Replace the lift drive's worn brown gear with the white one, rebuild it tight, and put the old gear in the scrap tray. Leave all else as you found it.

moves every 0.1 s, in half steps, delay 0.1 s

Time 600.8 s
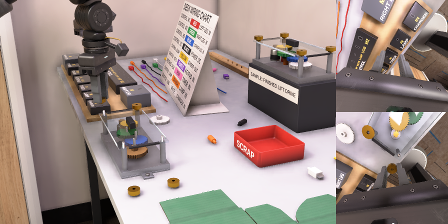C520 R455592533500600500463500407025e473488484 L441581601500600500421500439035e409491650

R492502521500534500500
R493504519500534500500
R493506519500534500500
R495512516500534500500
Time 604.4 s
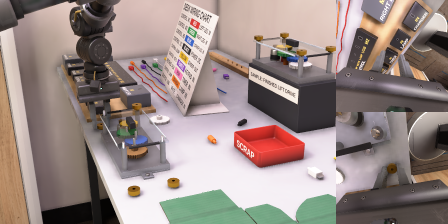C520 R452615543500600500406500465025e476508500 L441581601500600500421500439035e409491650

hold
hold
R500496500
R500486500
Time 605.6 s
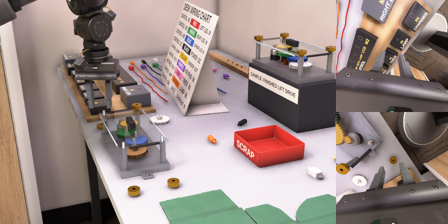C520 R453599542500600500401500516038e475499494 L441581601500600500421500439035e409491650

R508464495500586500500
R510468495500588500500
R515476493500586500500
R523486490500586500500
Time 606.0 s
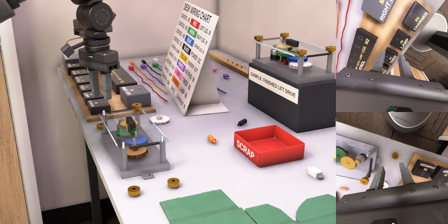C520 R455592541500600500429500571038e474495490 L441581601500600500421500439035e409491650

R527496490500586500500
R529498490500586500500e507504481
R529498490500586500500
R527496490498586500500
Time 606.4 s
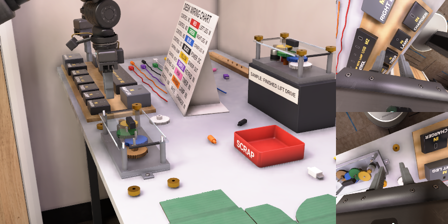C520 R461591539500600500483500599038e476495485 L441581601500600500421500439035e409491650

R527496488498588500500
R527494490500586500500
R527496490500586500500e507504481
R529496490500586500500
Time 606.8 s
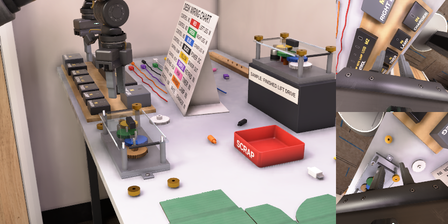C520 R466590537500600500544500590038e478497481 L441581601500600500421500439035e409491650

R529496490500586500500
R529496490500586500500e503502484
R529496490500586500500e495486488
R527496490500586498500e497488490
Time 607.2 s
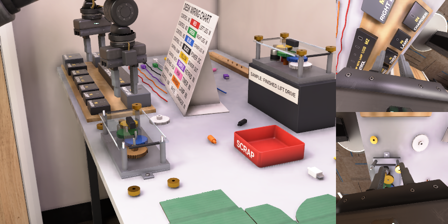C520 R473589534499600500591500541038e478497477 L441581601500600500421500439035e410491650

R525498490500586498500e501502488
R523502490500586500500e505512486
R519508490500586502500e507518489
R512518495500588500500
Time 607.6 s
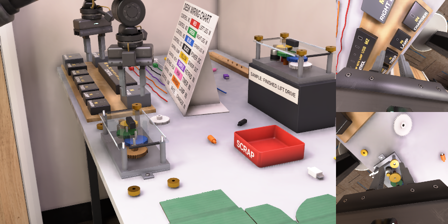C520 R477589532500600500599500488038e479498475 L441581601500600500421500439035e409491650

R504528498500580500500
R500528498500564500500
R500518500500544500500
R500508500500522500500
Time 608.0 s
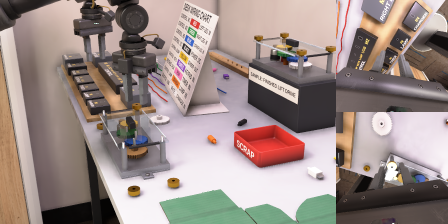C520 R478594532500600500580500440038e481504474 L441581601500600500421500439035e409491650

hold
hold
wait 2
R500502500500500500496
R500504500
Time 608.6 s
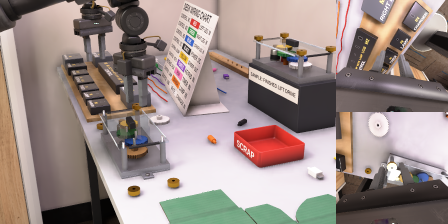C520 R478595532500600500577500436038e481505474 L441581601500600500421500439035e409491650

R500508498
R500510498
R500510500
R500508500
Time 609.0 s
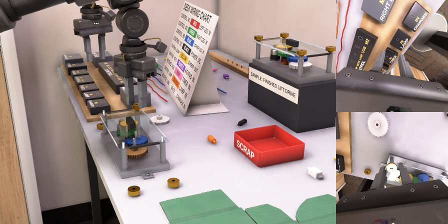C520 R478596532499600500577500436034e481506474 L441581601500600500421500439035e409491650

hold
hold
R498500500500500500495
hold
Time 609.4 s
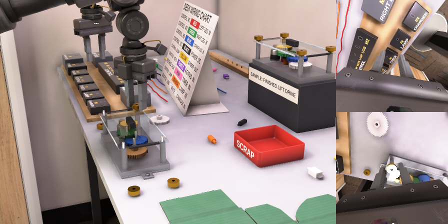C520 R478597532499600500577500436034e482507475 L441581601500600500421500439035e409491650

R500500500500500500495
hold
R500500500500500498495
hold
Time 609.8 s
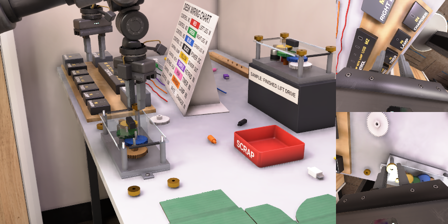C520 R478597532499600500577500436025e482507475 L441581601500600500421500439035e409491650

R500500500500500500495
hold
hold
R500498500500476500500
R500498500500450500500e496486502
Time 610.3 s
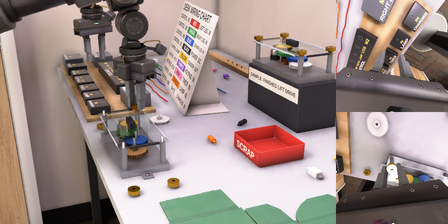C520 R478597532500600500577500437024e482507475 L441581601500600500421500439035e409491650

R500498500500422500500e494482504
R500498500500402500500e494482504
R500498502500390500500e494482504
R500498502500386500500e494482506
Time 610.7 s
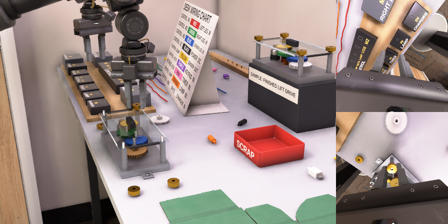C520 R478597532500600500600500491024e481504475 L441581601500600500421500439035e409491650

R500498502500388500500e494484506
R498498502500386500500e492482507
R498498502500386500500e492482507
R498498502500388500500e492482507
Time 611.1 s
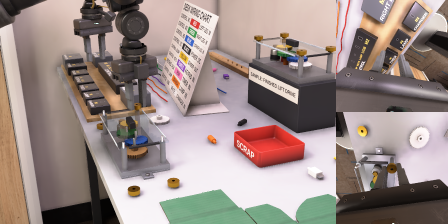C520 R479597532500600500575500566024e480501477 L441581601500600500421500439035e410491650

R498498500500388500500e492482507
R498498500500388500500e492482507
R498498500500388500500e492482507
R496498500500386500500e492482507
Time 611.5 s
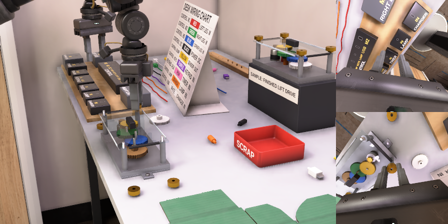C520 R479597532500600500496500600024e478496478 L441581601500600500421500439035e410491650

R496498500500386500500e490482507
R496498498500386500500e490482507
R498498498500388500500e491482509
R498498498500388500500
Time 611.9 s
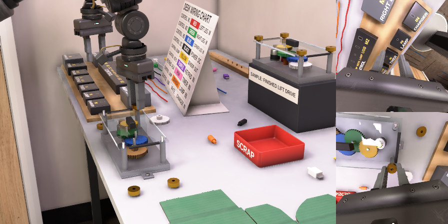C520 R479597532501600500432500573024e476494479 L441581601500600500421500439035e409491650

R498498498500386500505
R500498498498386500500e500500500
R500498498498388500500
R500498498500390500500
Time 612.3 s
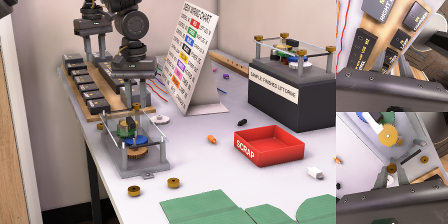C520 R478597532500600500400500491024e475492481 L441581601500600500421500439035e409491650

R500498498500386500500e502502496
R500498500500386500500
R500498500500388500505
R500498498500390500500e502502498
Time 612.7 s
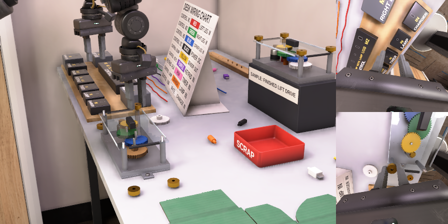C520 R478597532500600500430500429024e475492480 L441581601500600500421500439035e409491650

R500498498500410500500e502506496
R500498500500434500500e498500500
R500498500500464500500
hold
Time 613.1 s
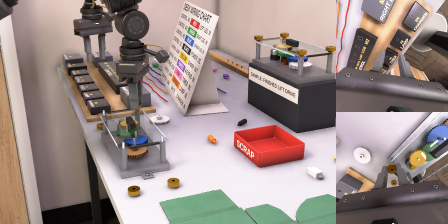C520 R478597532500600500482500402024e475492480 L441581601500600500421500439035e409491650

hold
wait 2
R500498500500500500515
R500498500500500500509
hold
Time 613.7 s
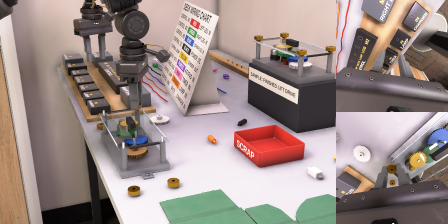C520 R478597532500600500483500401024e475491480 L441581601500600500421500439035e409491650

hold
R500500500500504500500
R500500500500522500500
R500500500500546500500
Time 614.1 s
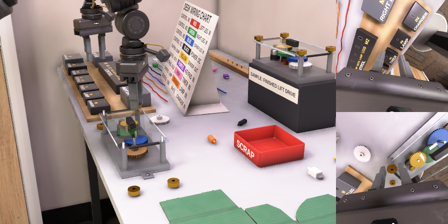C520 R479597532500600500482500402033e475491480 L441581601500600500421500439035e409491650

R500500498500576500500
R500502498498600500500
R498502500500610500500
R498500500500610500500e508514493
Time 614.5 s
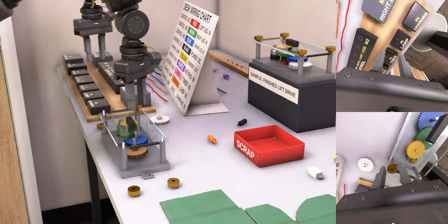C520 R479597532500600500437500422033e477494479 L441581601500600500421500439035e409491650

R498500498500612500500e508512493
R500500500500612500500e508514495
R500500500500612500500e508516493
R500500500500614500500e506518494
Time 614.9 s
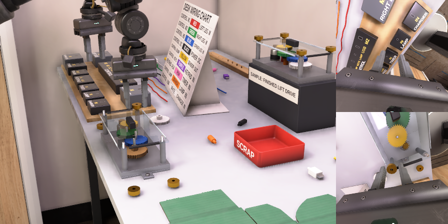C520 R478597532500600500400500501033e479498477 L441581601500600500421500439035e410491650

R500500500500614500500e506516494
R498500500500612500500
R498500500500612500500
R500500500500614500500
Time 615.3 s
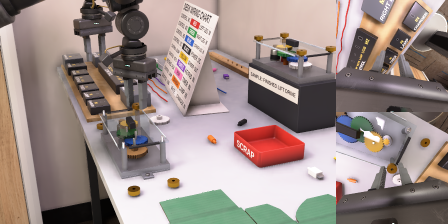C520 R478597532500600500424500565033e480501476 L441581601500600500421500439035e409491650

R502500500500614500500
R500500500500612500500e504512498
R500500500500612500500e504510500
R500498500498614500500e500498502
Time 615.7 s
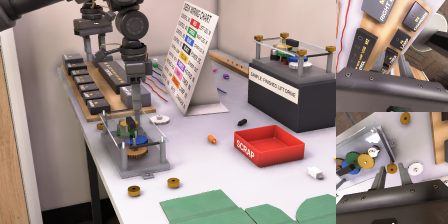C520 R479597532500600500495500600033e481505475 L441581601500600500421500439035e409491650

R500500500500614500500e498494504
R498500500500612500500e498500502
R498500500500612500500e502508498
R498500498500614500500e498498502
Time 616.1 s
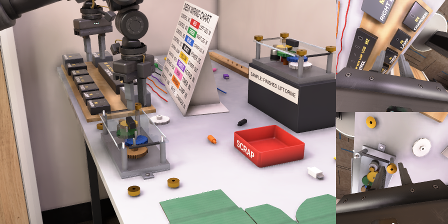C520 R478597532500600500568500573033e481504475 L441581601500600500421500439035e410491650

R500500500500614500500e498492502
R500500500500614500500e502502500
R500500500500612500500e504508498
R500500498500610500500e498494500
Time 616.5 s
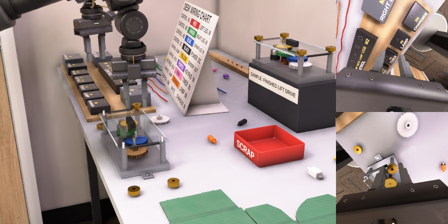C520 R478597532500600500600500491033e481505475 L441581601500600500421500439035e410491650

R500500500500590500500e496492500
R500500500500566500500e500498498
R500500500500536500500
hold
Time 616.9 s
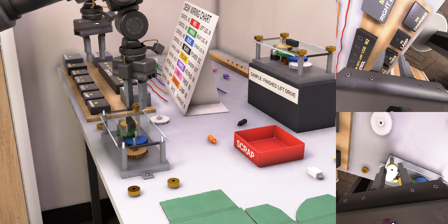C520 R478597532500600500578500438033e481504475 L441581601500600500421500439035e409491650

hold
R498500500500500500496
R498498500
R500498500500500500496
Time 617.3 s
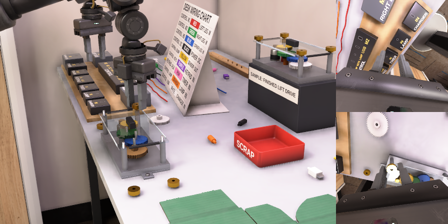C520 R478597532500600500577500436029e481504476 L441581601500600500421500439035e410491650

hold
R500500500500500500496
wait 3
R500498500500476500500
R500498500500450500500
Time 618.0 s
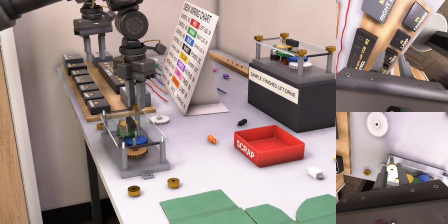C520 R478597532500600500577500436025e481504476 L441581601500600500421500439035e410491650

R500498500500422500500
R500498500500402500500e494482502
R500498500500390500500e492478505
R500496500500386500500e492480505
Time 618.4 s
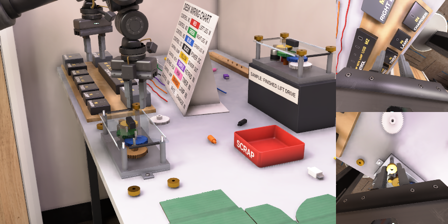C520 R478597532500600500600500491025e480501476 L441581601500600500421500439035e409491650

R500498500500388500500e492482505
R498498500500386500500e492482507
R498498500500388500500e492482507
R498498500500388500500e493482509
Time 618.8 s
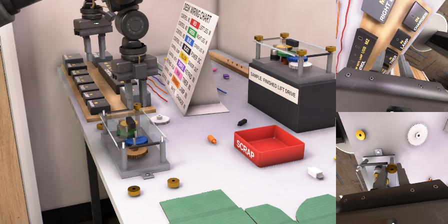C520 R479597532500600500576500566025e479498477 L441581601500600500421500439035e409491650

R498498500500388500500e493482509
R498498500500388500500e493482509
R498498500500388500500e491482509
R498498498500386500500
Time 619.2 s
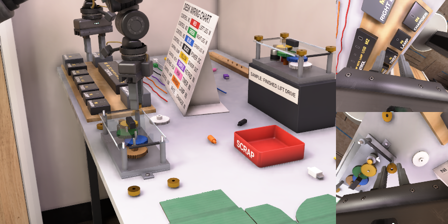C520 R479597532500600500516500599025e477495478 L441581601500600500421500439035e410491650

R498498498500386500500
R498498498500386500500
R498498498500388500500
R498498498498388500500e496496502
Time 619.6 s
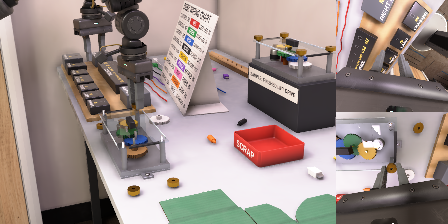C520 R479597532500600501439500579025e476492480 L441581601500600500421500439035e410491650

R498498498498386500500
R500498498500386500500
R500498498500388500500e504502496
R500498498500388500500
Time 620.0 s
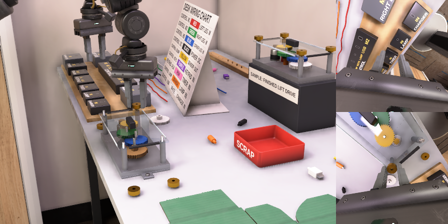C520 R479597532500600500401500511025e475491481 L441581601500600500421500439035e409491650

R500498498500386500500
R500498498500386500500e502502498
R500498498500388500500
R500498498500392500500
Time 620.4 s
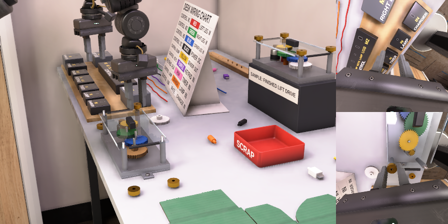C520 R478597532500600500423500436025e475491481 L441581601500600500421500439035e409491650

R500498498500410500500
R500498498500434500500
R500498498500462500500
hold
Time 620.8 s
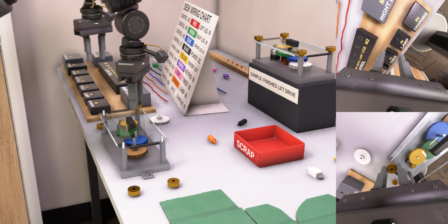C520 R478597532499600500477500403025e475490481 L441581601500600500421500439035e410491650

hold
hold
R500498498500500498514
R500498498500500498507
R500498498500502500500
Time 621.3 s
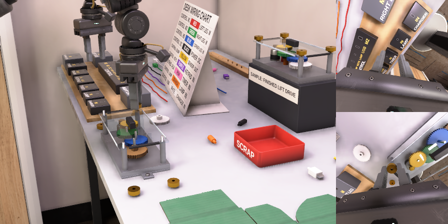C520 R478597532500600500484500401025e474490481 L441581601500600500421500439035e410491650

R500498500
R500500500500512500500
R500500502500534500500
R500500500500562500500
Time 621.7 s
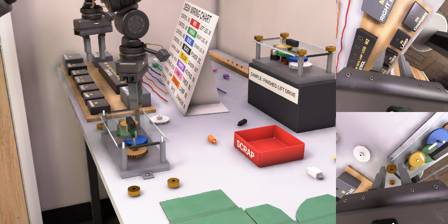C520 R478596532500600500480500402032e474490481 L441581601500600500421500439035e410491650

R502500500500590500500
R500500500500606500500e506512494
R500500500500612500500
R498500500500612500500
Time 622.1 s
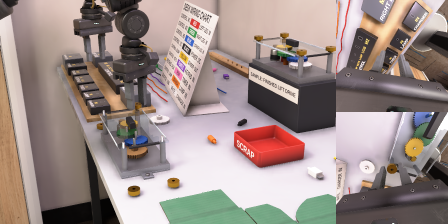C520 R479597532500600500430500429032e476492480 L441581601500600500421500439035e410491650

R500500500500614500500
R502500500500612500500
R502500500500612500500e508514495
R500500500500614500500e506512496
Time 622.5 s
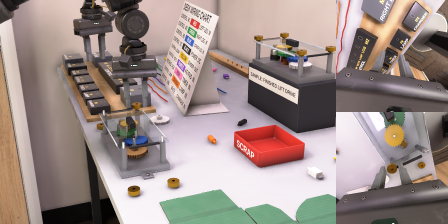C520 R479597532500600500401500511032e478497478 L441581601500600500421500439035e409491650

R498500500500612500500e506514496
R498500498500612500500e506516494
R500498498500612500500
R498500500500612500500
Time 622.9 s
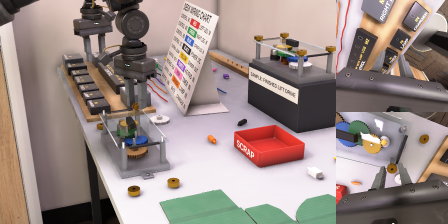C520 R479596532500600500431500573032e479499477 L441581601500600500421500439035e409491650

R500500500500614500500
R500500500500614500500
R500500500500612500500e504512500
R500502500498612500500e504510502
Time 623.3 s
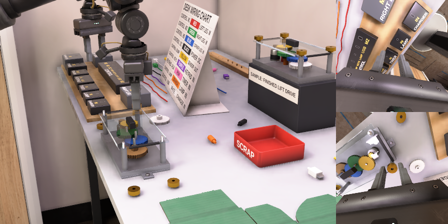C520 R479596532500600500505500600032e481503475 L441581601500600500421500439035e409491650

R500500500498612500500e500504502
R498500500500612500500e498494502
R498500500500612500500e500496500
R500500500500612500500e504508498
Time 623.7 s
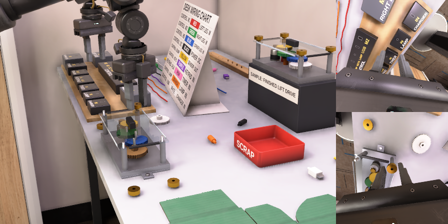C520 R479597532500600500575500566032e481504475 L441581601500600500421500439035e409491650

R500502500500614500500e502508498
R500500500500614500500e498494500
R500500500500614500500e498496500
R498498500500600500500e502506498
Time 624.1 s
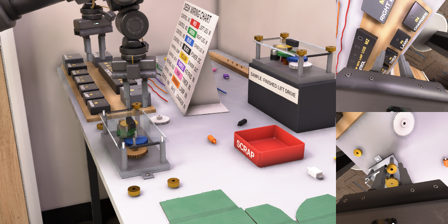C520 R479597532500600500600500491032e481504475 L441581601500600500421500439035e409491650

R500500498500580500500e504510496
R500500500500550500500
R500502500500522500500
R500500500500506500500
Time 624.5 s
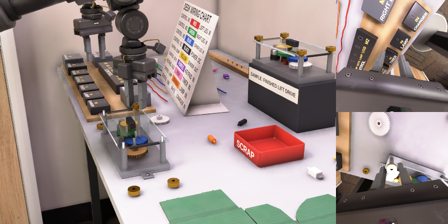C520 R478597532500600500578500438032e481506475 L441581601500600500421500439035e409491650

hold
R500498500500500500496
hold
hold
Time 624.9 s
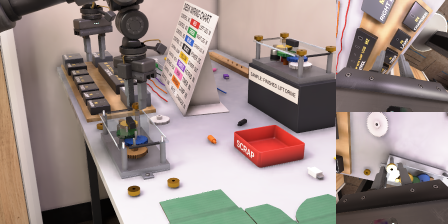C520 R478597532500600500577500436032e481506475 L441581601500600500421500439035e409491650

hold
R500500500500500500496
hold
R500500498500500500496
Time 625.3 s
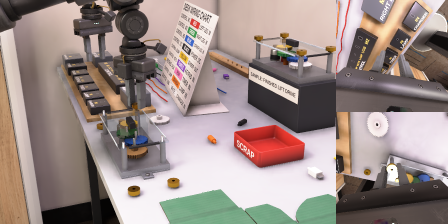C520 R478597532500600500577500436025e481506475 L441581601500600500421500439035e409491650

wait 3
R500500498500478500500
R500500498500452500500
R500500498500422500500
R500498498500400500500e494482504
